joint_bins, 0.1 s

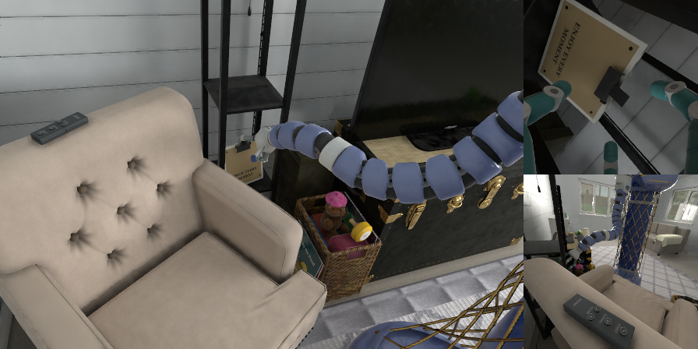R joints 30 5 -22 19 -52 -15 13, 866 -341 368, 66 -38 -64, 57 -31 77, 96, tips 0 -56 147, 48 28 147, -48 28 147. Torso joints 510. Camera 384 729 1202, 29 -71 -64, -89 -44 9

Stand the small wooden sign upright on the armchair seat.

131 132 131 123 129 130 140 172 128 128 128 128 128 128 128 128 128 128
